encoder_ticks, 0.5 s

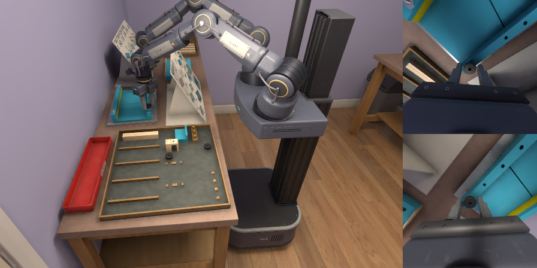R joints 17 58 14 65 -38 60 -131, 604 -291 77, 0 0 -100, 62 78 0, 37. L joints -40 79 -37 54 21 62 155, 583 -52 78, 0 0 -100, -65 -76 0, 37. Torso joints 587. Base. Camera 408 985 713, -6 -78 -62, -100 7 0
2236,2708,2208,2792,1621,2725,559,37,1598,2949,1625,2665,2292,2753,3813,37,587,0,0,2048

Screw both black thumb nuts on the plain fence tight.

2218,2705,2173,2789,1654,2717,722,20,1613,2942,1663,2661,2248,2749,3637,20,587,0,0,2048
